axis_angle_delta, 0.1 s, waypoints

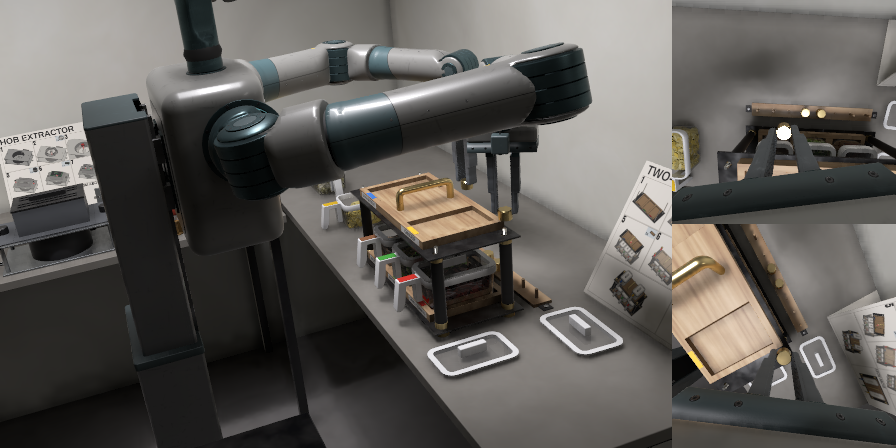R 571 -90 238, 0 0 -100, 80 -60 0, 27. L 634 194 200, 1 0 -100, 19 -98 0, 27. Base. Camera -117 -1295 820, 25 89 -39, 94 -32 -12

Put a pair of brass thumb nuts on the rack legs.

right position: -0.1 -0.1 0.1; rotation: -1.00 0.00 0.06 0.4; gripper: 0.0
left position: -2.2 2.9 6.0; rotation: 0.00 0.01 1.00 25.6; gripper: 0.1
base: 0.0 0.0 0.0
